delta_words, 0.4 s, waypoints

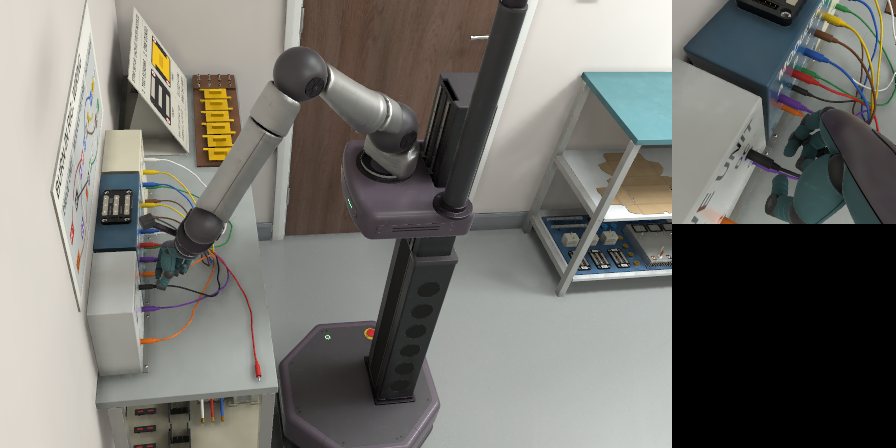R -266 1153 995, -32 86 -40, -25 33 91, 11, tips 18 29 107, 18 66 108, 7 43 74, -10 41 65, -21 39 59. Base. Camera 1295, 7 68 73, 99 -11 0

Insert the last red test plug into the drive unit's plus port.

R right 91 up 11 near 34 tipaway 3 ccw 27 tipleft 6 open 1t500500500i500500500m500500500l500500499 B500500500
